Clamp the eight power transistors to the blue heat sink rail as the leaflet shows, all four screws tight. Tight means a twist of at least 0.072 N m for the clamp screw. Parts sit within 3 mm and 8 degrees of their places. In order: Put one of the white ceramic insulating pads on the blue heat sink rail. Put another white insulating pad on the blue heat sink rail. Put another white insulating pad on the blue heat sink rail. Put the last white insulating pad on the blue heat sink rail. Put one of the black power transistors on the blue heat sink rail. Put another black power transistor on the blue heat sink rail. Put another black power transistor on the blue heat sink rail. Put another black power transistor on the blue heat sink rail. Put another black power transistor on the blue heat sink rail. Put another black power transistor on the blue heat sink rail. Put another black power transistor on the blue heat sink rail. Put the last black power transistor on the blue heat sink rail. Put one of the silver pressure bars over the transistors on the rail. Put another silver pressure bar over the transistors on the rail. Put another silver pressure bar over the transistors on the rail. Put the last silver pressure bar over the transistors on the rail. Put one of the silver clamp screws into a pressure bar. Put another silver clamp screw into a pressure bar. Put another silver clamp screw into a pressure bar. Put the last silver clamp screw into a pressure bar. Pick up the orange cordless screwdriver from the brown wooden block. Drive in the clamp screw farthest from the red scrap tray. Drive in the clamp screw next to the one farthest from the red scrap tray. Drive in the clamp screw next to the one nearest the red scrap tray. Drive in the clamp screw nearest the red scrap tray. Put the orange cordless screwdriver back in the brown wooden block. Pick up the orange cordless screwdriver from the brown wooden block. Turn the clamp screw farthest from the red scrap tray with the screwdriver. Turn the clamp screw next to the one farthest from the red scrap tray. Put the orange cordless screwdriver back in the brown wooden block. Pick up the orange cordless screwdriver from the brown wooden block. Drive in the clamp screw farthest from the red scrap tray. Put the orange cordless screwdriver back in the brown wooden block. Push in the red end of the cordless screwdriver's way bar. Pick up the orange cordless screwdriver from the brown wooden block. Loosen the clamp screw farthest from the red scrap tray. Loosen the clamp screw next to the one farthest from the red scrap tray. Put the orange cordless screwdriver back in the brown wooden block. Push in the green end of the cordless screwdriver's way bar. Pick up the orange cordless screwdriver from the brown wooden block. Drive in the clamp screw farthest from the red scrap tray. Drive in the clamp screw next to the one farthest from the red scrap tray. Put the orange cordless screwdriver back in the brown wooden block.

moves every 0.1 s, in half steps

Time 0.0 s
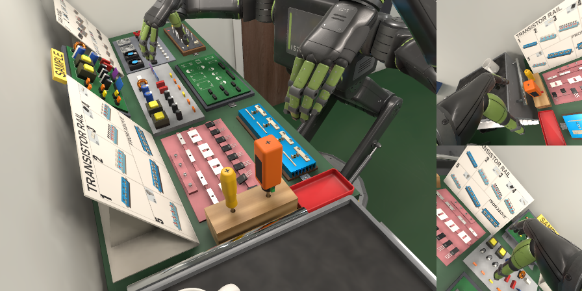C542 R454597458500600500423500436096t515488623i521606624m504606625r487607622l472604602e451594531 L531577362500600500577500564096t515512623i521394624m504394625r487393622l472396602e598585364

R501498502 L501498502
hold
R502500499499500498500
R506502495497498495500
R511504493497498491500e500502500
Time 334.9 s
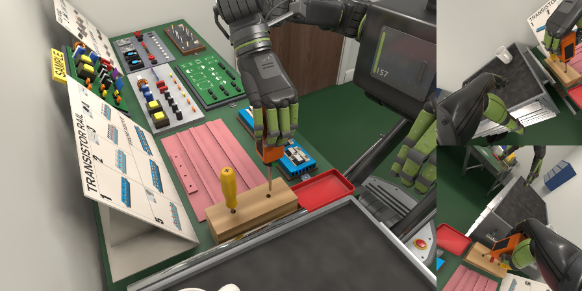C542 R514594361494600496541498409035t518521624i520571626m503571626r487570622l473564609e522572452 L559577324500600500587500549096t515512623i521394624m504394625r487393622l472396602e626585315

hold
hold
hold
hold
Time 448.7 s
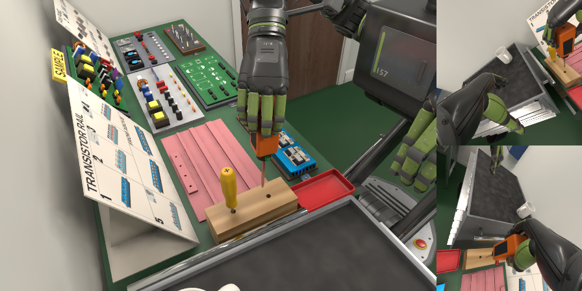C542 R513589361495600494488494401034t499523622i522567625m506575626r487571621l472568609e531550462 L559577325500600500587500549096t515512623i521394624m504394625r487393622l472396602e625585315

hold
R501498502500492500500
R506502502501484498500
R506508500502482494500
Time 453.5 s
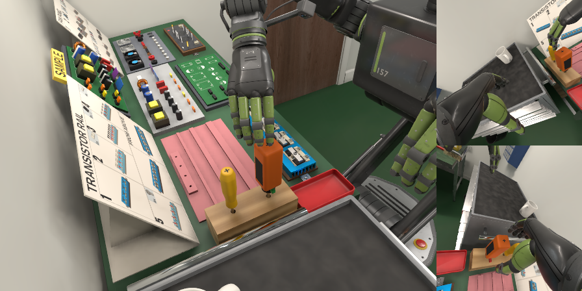C542 R510594367509598484489485402080t515499625i521594625m504594625r487595621l472596607e523557471 L559577325500600500587500549096t515512623i521394624m504394625r487393622l472396602e626585315

R474514544482522478500
R477524541482524478500
R482528538482524478500
R485532535481522480500e491516558
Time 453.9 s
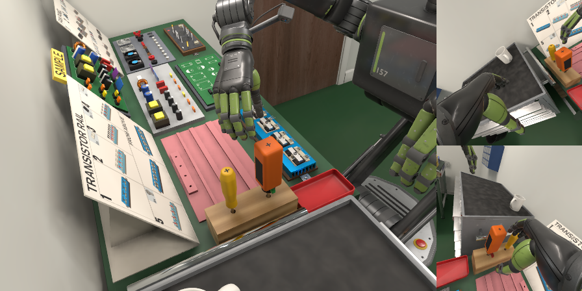C542 R505600375521592468468475408080t515499625i521594625m504594625r487595621l472596607e518561485 L559577325500600500587500549096t515512623i521394624m504394625r487393622l472396602e626585315

R486538531481522480500e493516550
R488542526482522478500e494518542
R489544522482524478500
R493546517481524480500
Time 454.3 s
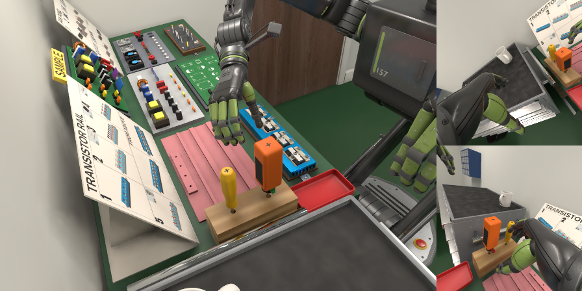C542 R503609379528582450448469420080t515499625i521594625m504594625r487595621l472596607e517564495 L559577325500600500587500549096t515512623i521394624m504394625r487393622l472396602e626585315

R498546514481522480500
R500550508481522480500
R499550504481522480500
R500546500486516483500
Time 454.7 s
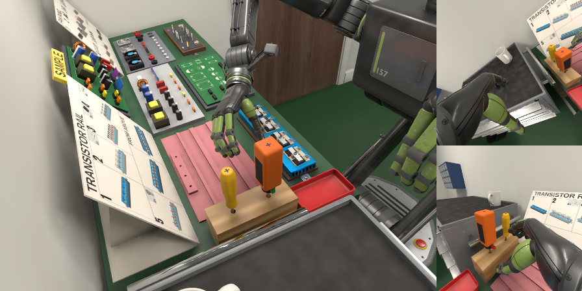C542 R503620380531569435432468434080t515499625i521594625m504594625r487595621l472596607e517564495 L559577325500600500587500549096t515512623i521394624m504394625r487393622l472396602e626585315

R501542498492510491500
R502528499497506497500
hold
hold
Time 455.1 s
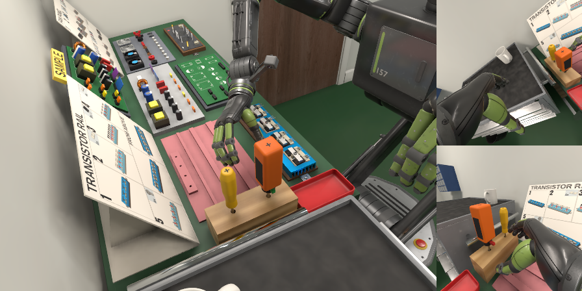C542 R503625379530567432428469438080t515499625i521594625m504594625r487595621l472596607e516565492 L559577325500600500587500549096t515512623i521394624m504394625r487393622l472396602e626585315

R501496502500500500500
Rt500501500i500501500
Rt517509501i500509498m500504500
Rt546535494i502525491m500517500r500509499l499502499
Rt556561478i504536482m500538493r498524495l496508496
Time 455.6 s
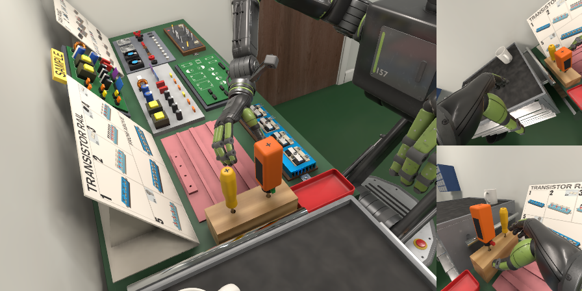C542 R503625379530567432428469438075t550520623i523612620m504607626r487601621l472597606e517565492 L559577325500600500587500549096t515512623i521394624m504394625r487393622l472396602e626585315

R501498502t535577459i504532481m500546483r497535488l491519487
Rt496571456i503519486m500532483r496538478l490523481
Ri501509492m500515489l493515486
Rt490516489i501507493m500509491r499507493
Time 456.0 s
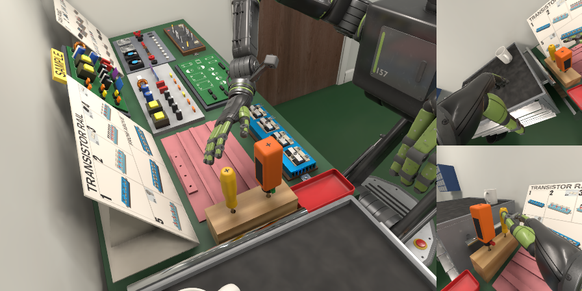C542 R503625379530567432428469438029t562599577i526639602m504648608r483643600l461620588e517565492 L559577325500600500587500549096t515512623i521394624m504394625r487393622l472396602e626585315

Rt497501500i497494506m500499501r500497502l499503496
Rt497485510i491464524m499462519r501474517l500495505
Rt486472513i491431528m500412508r503431515l505459517
Rt475461506i496422514m502407469r506408480l514425500
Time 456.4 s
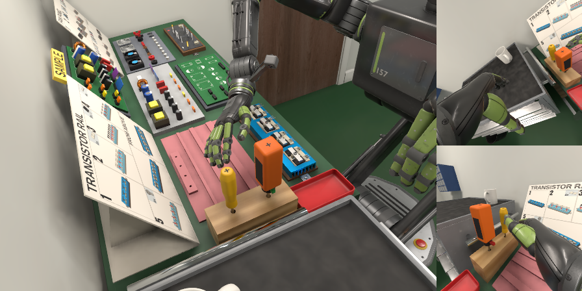C542 R503625379530567432428469438002t555586588i518604625m503603625r484608619l462608597e517565492 L559577325500600500587500549096t515512623i521394624m504394625r487393622l472396602e626585315

Rt468461494i499449501m503441452r506432452l515430468
Rr503472455l504463458
Rt487485496i500493498
Rt493495497m500499495r500499493l503500494
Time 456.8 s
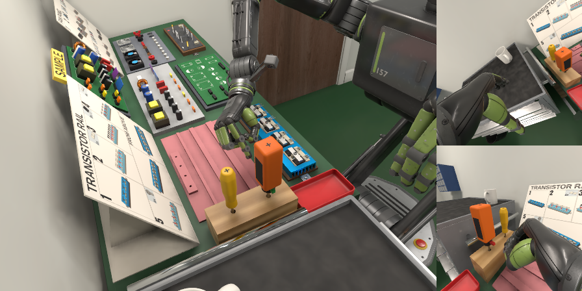C542 R503625379530567432428469438000t524545583i517550625m506544578r490540570l477539562e517565492 L559577325500600500587500549096t515512623i521394624m504394625r487393622l472396602e626585315

R502500501t497498498i500498499m500500496r500500496l501500497
R506508494i500499500l501500498
R511516485t499500498m500500499
R512518481i500501500
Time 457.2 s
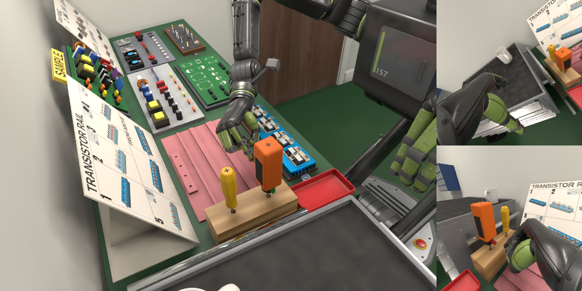C542 R504627377530567432428469438000t522544581i517548625m506544574r490540566l478539560e516565489 L559577325500600500587500549096t515512623i521394624m504394625r487393622l472396602e626585315

R512516481
R510512480
R510508480i500499500
R508502488i500498500
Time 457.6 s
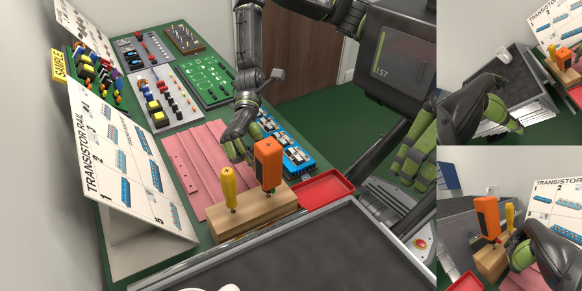C542 R506630373530567432428469438000t522544580i517548625m506544574r490540566l478539560e516565483 L559577325500600500587500549096t515512623i521394624m504394625r487393622l472396602e626585315

Ri500499500
R501498502i500501500
hold
hold
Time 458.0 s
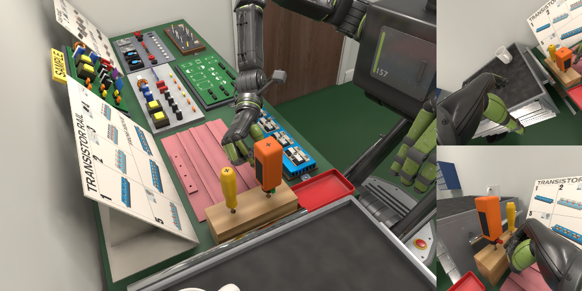C542 R506630372530567432428469438000t521544580i518546624m506544574r490540566l478539560e516565482 L559577325500600500587500549096t515512623i521394624m504394625r487393622l472396602e626585315

R499498496i500502501
R497498489i500502501
R501496490
R506496494
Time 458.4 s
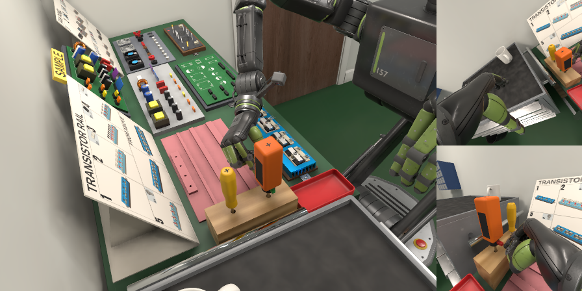C542 R506630370530567432428469438000t521544580i518548625m506544574r490540566l478539560e516565480 L559577325500600500587500549096t515512623i521394624m504394625r487393622l472396602e626585315

R506496494
R507496492i499501500
R509496490
R507498492
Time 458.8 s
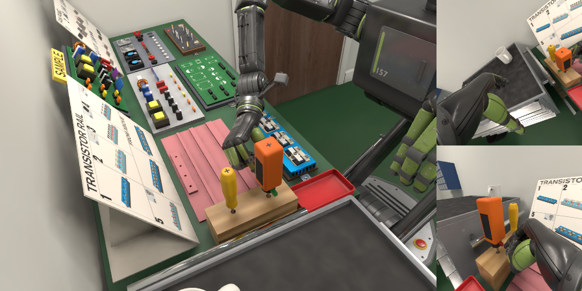C542 R507630368530567432428469438000t522544580i517548624m506544574r490540566l478539560e517564477 L559577325500600500587500549096t515512623i521394624m504394625r487393622l472396602e626585315

R504498495
R503498497
R505498497
hold
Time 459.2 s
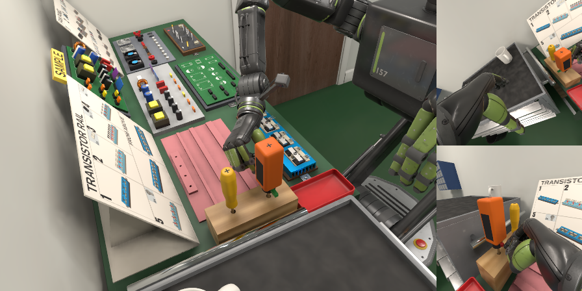C542 R507630367530567432428469438000t522544580i517547624m506544574r490540566l478539560e517564477 L559577325500600500587500549096t515512623i521394624m504394625r487393622l472396602e626585315

hold
Ri500502501
hold
Ri500501501
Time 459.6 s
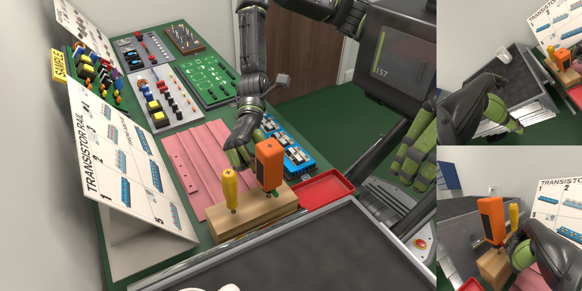C542 R507630367530567432428469438000t522544580i518547624m506544574r490540566l478539560e517564477 L559577325500600500587500549096t515512623i521394624m504394625r487393622l472396602e626585315

Ri499502501
hold
R501498504
R497496511
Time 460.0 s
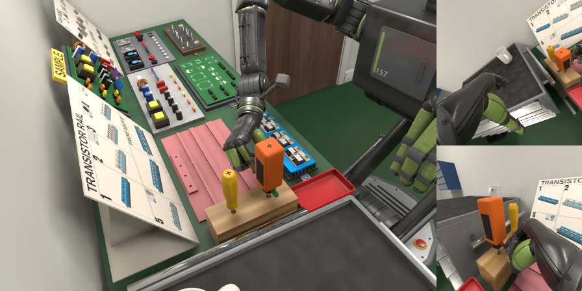C542 R507630367530567432428469438000t522544580i517547624m506544574r490540566l478539560e517564477 L559577325500600500587500549096t515512623i521394624m504394625r487393622l472396602e626585315

R490494520
R484490531
R486476533503498503500i500499500
R490460526508496507500
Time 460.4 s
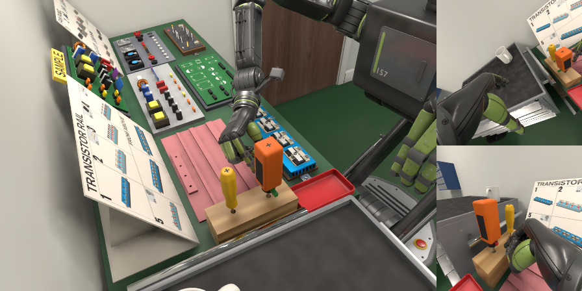C542 R505627372530568433429469437000t522544580i517549625m506544574r490540566l478539560e517564484 L559577325500600500587500549096t515512623i521394624m504394625r487393622l472396602e626585315

R495452517518494510500
R497448510527492514500
R501444502530490518500
R502442499530490519500
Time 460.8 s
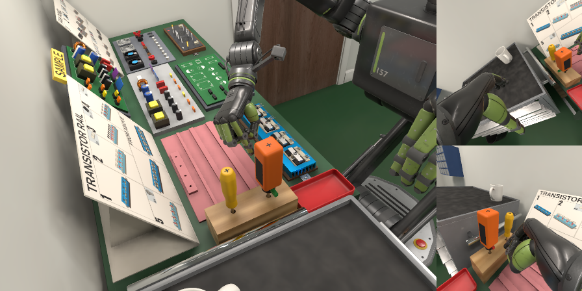C542 R503617375526581448436474428000t522544580i517547624m506544574r490540566l478539560e523553485 L559577325500600500587500549096t515512623i521394624m504394625r487393622l472396602e626585315

R505444497530492519500
R505444497530492518500e525470480
R506444494530492518500e514486481
R504446493530492518500e510492474
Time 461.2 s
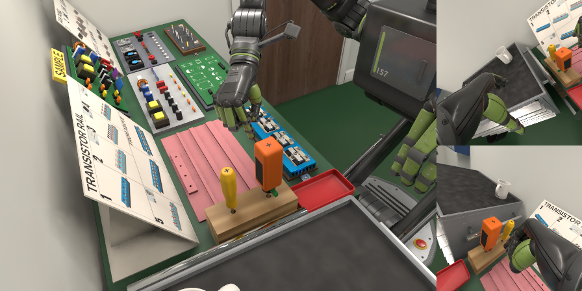C542 R504606375516594469444483419000t522544580i517547624m506544574r490540566l478539560e529546481 L559577325500600500587500549096t515512623i521394624m504394625r487393622l472396602e626585315

R505448491530492518500e512492466
R505450489530490519500
R508452486530490518500
R511454485526494516500e516498446
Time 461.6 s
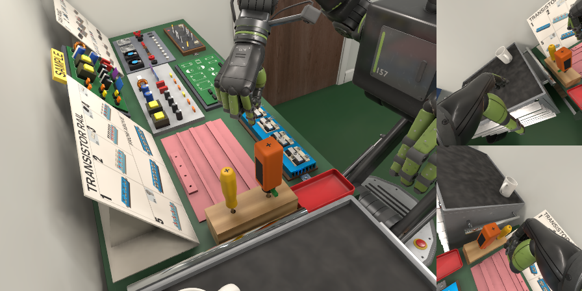C542 R504595373504600492451496413000t522544580i517547624m506544574r490540566l478539560e533544472 L559577325500600500587500549096t515512623i521394624m504394625r487393622l472396602e626585315

R512470483516508509500e513500456
R512486481505524504500e517498463
R515492479502530501500e519496464
R515494477500532500500e519498464
